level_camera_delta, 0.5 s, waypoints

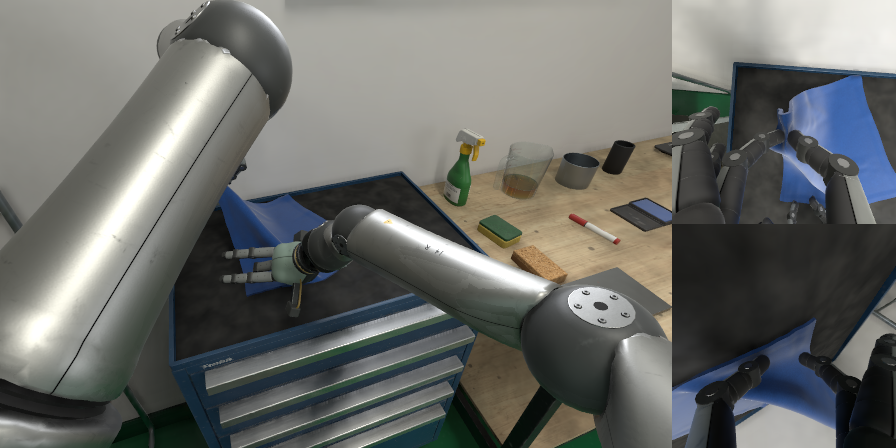R -127 542 533, -52 73 44, -85 -46 -25, 33, tips 0 -26 145, 23 101 131, 0 25 147, -23 102 129. L -249 406 690, -18 94 29, 93 7 35, 1, tips 0 13 145, 23 -78 145, 0 -6 146, -23 -77 145. Camera 1532, 0 61 79, 100 0 0

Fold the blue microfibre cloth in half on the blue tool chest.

R528503493500500500503t500496501i500502498m500500500r500500500 L521500488500500500499t500484492i500500500m500523486r500499500
